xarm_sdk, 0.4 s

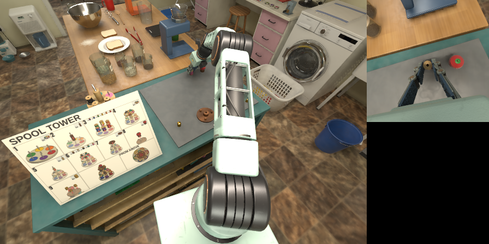R 794 -195 44, 49 10 -86, 22 -98 1, 25. Base. Head -18 54. Camera -11 113 696, 56 -18 -81, -30 -95 0
arm.set_servo_cartesian([793.9, -195.3, 44.2, 179.5, -30.1, 12.9])
arm.set_gripper_position(155)
base.move(0.0, 0.0, 0.0)
head.move(-17.6, 54.4)

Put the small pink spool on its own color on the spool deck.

arm.set_servo_cartesian([793.1, -193.7, 57.1, 179.5, -30.1, 12.9])
arm.set_gripper_position(106)
base.move(-0.1, 0.1, 0.0)
